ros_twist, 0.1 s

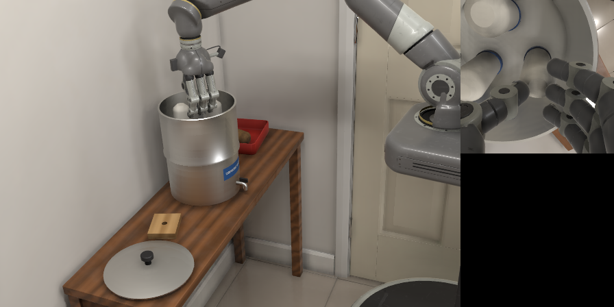R 715 152 971, 0 0 -100, -87 50 0, 17, tips 0 -21 176, 30 19 178, 0 19 178, -30 19 179. Base. Camera -245 1401 1640, 50 -73 -47, -84 -53 -7

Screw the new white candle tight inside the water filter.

twist: {linear: {x: 0.003, y: -0.002, z: -0.022}, angular: {x: 0.00, y: 0.00, z: 0.00}}
gripper: {position: 0.017}
thumb: {thumb_x: 0.000, thumb_y: 0.000, thumb_z: 0.000}
index: {index_x: 0.000, index_y: 0.000, index_z: 0.000}
middle: {middle_x: 0.000, middle_y: 0.000, middle_z: 0.000}
ring: {ring_x: 0.000, ring_y: 0.000, ring_z: 0.000}
cmd_vel: {linear: {x: 0.000, y: 0.000}, angular: {z: 0.00}}
